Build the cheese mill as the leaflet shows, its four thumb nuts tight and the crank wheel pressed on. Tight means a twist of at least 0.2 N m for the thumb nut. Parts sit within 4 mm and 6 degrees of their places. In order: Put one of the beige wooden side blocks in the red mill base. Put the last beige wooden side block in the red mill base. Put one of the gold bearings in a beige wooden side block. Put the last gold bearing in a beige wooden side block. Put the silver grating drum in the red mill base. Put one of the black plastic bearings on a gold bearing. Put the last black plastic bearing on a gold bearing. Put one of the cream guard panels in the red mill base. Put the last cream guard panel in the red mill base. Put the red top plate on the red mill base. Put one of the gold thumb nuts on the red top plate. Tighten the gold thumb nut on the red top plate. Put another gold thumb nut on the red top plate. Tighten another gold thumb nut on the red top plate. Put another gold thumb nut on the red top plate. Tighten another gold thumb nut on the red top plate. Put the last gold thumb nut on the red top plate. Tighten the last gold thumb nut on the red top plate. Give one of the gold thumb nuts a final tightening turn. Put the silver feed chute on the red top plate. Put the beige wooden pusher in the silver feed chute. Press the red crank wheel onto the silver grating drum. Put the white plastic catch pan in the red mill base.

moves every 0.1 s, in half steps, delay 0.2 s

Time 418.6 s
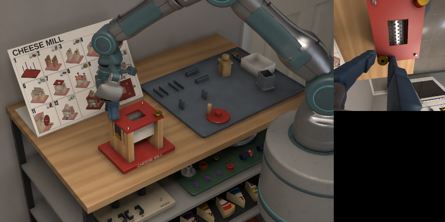C536 R464755590504599490539489409034e540639580

R512498508500422500500
R509498511500422500500
R506498510500422500500
R507498512500422500500
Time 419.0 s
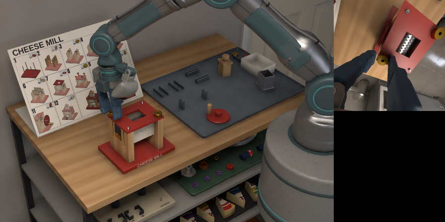C536 R466755592509599494583489445034e539639580

R508498512500422500500
R503496512502420499500
R501496510502420502500
R500496510500422502500
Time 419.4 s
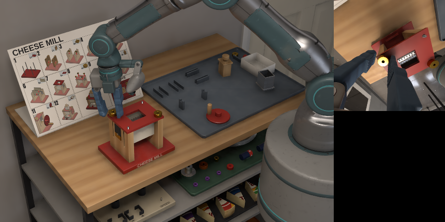C536 R467755595511599499599489498034e539640579

R499496508500422500500
R494496506500422500500
R494498504502438501500
R499498502502468501500
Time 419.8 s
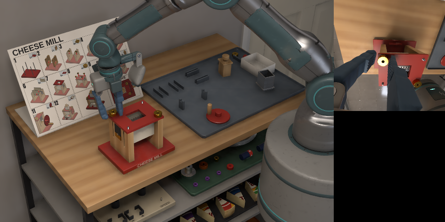C536 R466755597509599505585490552034e539639578

R501496498
hold
hold
R501496499
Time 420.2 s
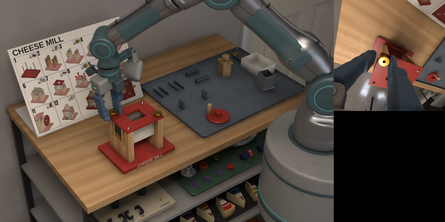C536 R465755597508599507572489569034e539639578

hold
hold
R501496499500502500492
hold
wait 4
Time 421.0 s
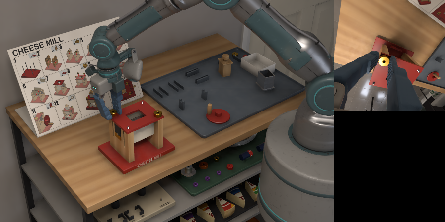C536 R465755597508599507572489569026e539639578

R501496498499500502474
hold
hold
hold
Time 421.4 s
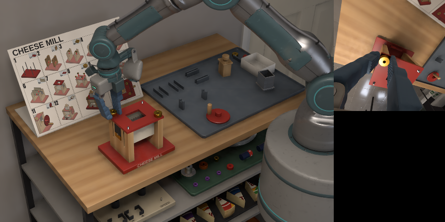C536 R465755597508599507572490569024e539639578

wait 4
R504496496500524500500
R505496494500548500500
R506496492500558500500
R505496492500560500500
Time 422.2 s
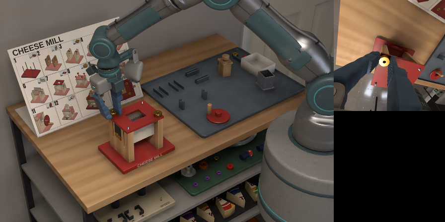C536 R465755597509599506582490556024e539639578

R504496491500560500500
R505496493500560500500
R504494493500560500500
R503496492500560500500
